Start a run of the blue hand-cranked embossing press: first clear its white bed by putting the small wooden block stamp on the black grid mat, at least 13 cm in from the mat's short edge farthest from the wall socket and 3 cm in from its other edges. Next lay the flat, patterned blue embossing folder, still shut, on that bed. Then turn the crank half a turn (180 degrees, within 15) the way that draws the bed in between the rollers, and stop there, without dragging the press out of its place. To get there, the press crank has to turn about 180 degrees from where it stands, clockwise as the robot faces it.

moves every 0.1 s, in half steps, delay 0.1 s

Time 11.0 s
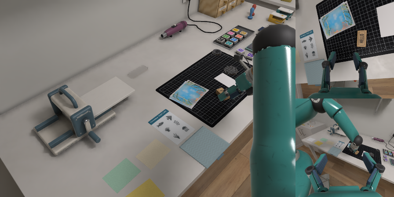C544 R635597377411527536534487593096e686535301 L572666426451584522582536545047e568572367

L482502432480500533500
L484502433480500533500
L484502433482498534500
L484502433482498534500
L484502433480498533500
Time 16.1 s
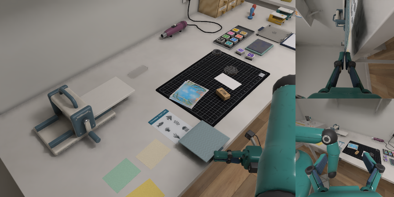C544 R636597377411527536534487593096e686535301 L552674373400500506500600500003e587605373

L429462558
L419472558
L412480553
L406486546
L403490543
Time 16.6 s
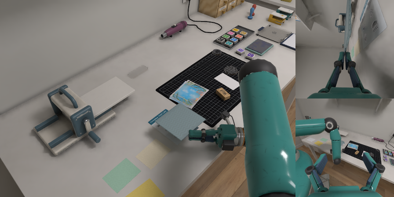C544 R635597377411527536534487593096e686535301 L529667387400500505500600500003e562600378

L404494541
L404494541
L404494541
L404494541
L404494541
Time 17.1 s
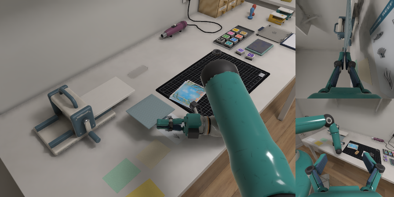C544 R635597377411527536534487593096e686535301 L503666398400500505500600500003e540600376

L403494543
L403494543
L404494541
L409498545
L414502547
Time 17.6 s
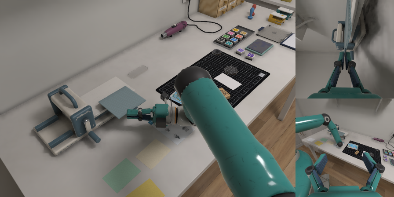C544 R635597377411527536534487593096e686535301 L476665410400500505500600500003e525603372

L430508545
L449512542
L468512532
L481506520
L492502510
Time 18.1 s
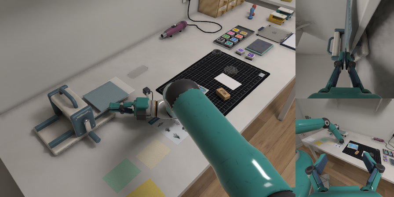C544 R635597377411527536534487593096e686535301 L463668419400500506500600500003e521611371

L499500504
hold
hold
hold
L500502500
L499508502
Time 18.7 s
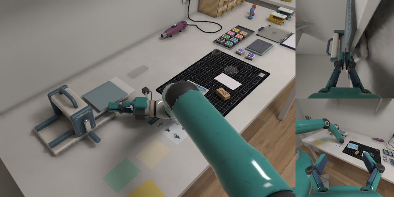C544 R635597377411527536534487593096e686535301 L463669420400500506500600500003e521612371

L500510500
L500506500500502500515
hold
L499498497500500500500
hold
